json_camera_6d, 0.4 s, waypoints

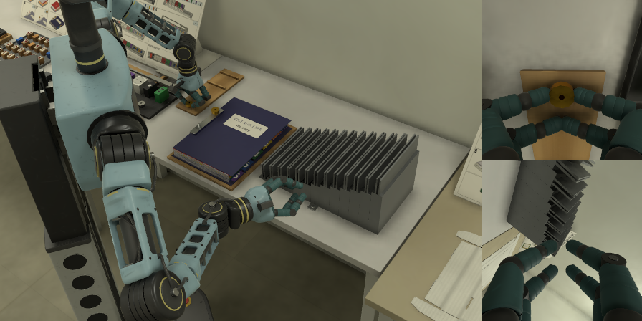R 131 75 1456, 87 -27 41, -27 -96 -5, 9, tips 19 -13 131, 19 13 131, -19 13 131, -19 -13 131. L -156 -183 2017, 7 74 67, -79 -38 49, 19, tips 19 17 108, 19 -18 108, -19 -5 107, -19 6 107. Base. Camera 1211, -7 -74 -67
{"right": {"position": [0.131, 0.075, 1.456], "rotation": [-0.410, 0.069, 0.910, -0.270, -0.961, -0.049], "gripper": 0.009, "thumb": [0.019, -0.013, 0.131], "index": [0.019, 0.013, 0.131], "middle": [-0.019, 0.013, 0.131], "ring": [-0.019, -0.013, 0.131]}, "left": {"position": [-0.156, -0.183, 2.017], "rotation": [-0.614, 0.563, -0.553, -0.786, -0.375, 0.490], "gripper": 0.019, "thumb": [0.019, 0.017, 0.108], "index": [0.019, -0.018, 0.108], "middle": [-0.019, -0.005, 0.107], "ring": [-0.019, 0.006, 0.107]}, "base": [0.000, 0.000, 0.000]}

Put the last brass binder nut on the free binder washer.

{"right": {"position": [0.131, 0.075, 1.456], "rotation": [-0.410, 0.068, 0.910, -0.271, -0.961, -0.050], "gripper": 0.008, "thumb": [0.019, -0.012, 0.131], "index": [0.019, 0.012, 0.131], "middle": [-0.019, 0.013, 0.131], "ring": [-0.019, -0.012, 0.131]}, "left": {"position": [-0.157, -0.197, 2.001], "rotation": [-0.615, 0.559, -0.557, -0.786, -0.373, 0.493], "gripper": 0.004, "thumb": [0.019, 0.011, 0.105], "index": [0.019, -0.009, 0.103], "middle": [-0.019, 0.001, 0.103], "ring": [-0.019, -0.001, 0.103]}, "base": [0.000, 0.000, 0.000]}
